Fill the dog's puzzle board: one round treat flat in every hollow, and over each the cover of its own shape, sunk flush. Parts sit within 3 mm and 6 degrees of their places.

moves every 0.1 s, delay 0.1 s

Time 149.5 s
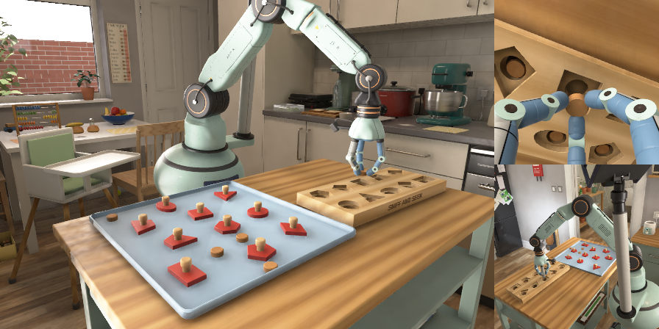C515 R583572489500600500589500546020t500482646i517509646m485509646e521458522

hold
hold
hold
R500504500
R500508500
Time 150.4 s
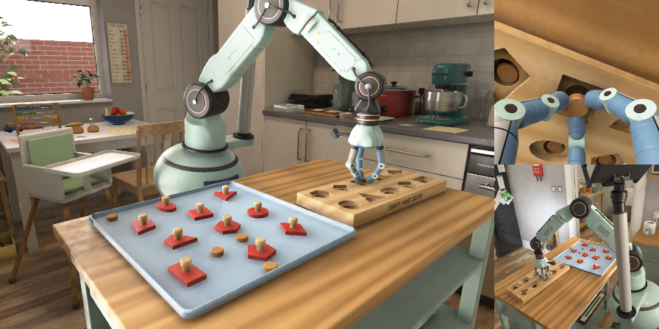C515 R583576489500600500589500546020t500482646i517509646m485509646e522460521

hold
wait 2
Rt500504498i495497497m504497498
Rt500499500i499500500m501500500
Rt500498500i502501500m498501500
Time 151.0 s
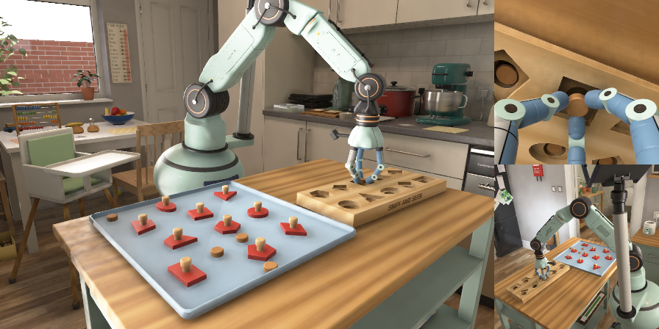C515 R582576489500600500589500546020t500482646i517509646m485509646e522460521

Rt500497500i503502500m497502500
hold
hold
Rt500499500m498501500
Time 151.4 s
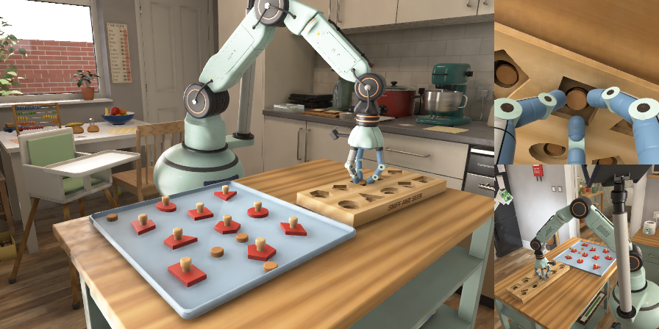C515 R582576489500600500589500546026t500479646i519510646m482510646e522460521

hold
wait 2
R500494500
R499488499t500499500
R495484495
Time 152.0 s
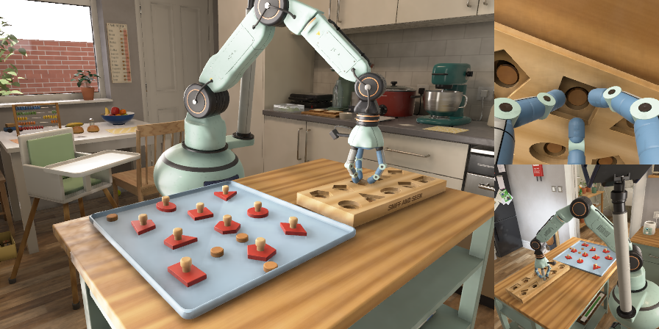C515 R582574489500600500589500546029t500478646i520511646m481511646e521459521

R488483489
R478486481t500499501i500501501
R470490475
R466493470m499501500
